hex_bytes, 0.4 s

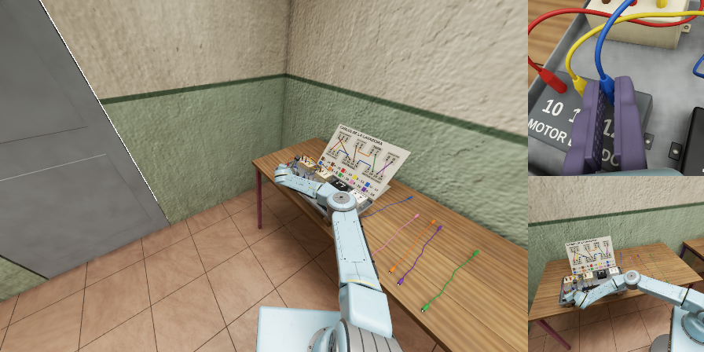R 187 644 832, 48 33 82, 86 0 -51, 9. Base. Camera 743, 0 65 76, 100 0 0

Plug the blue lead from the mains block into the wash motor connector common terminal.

7DA81681A800800800FFA800800800
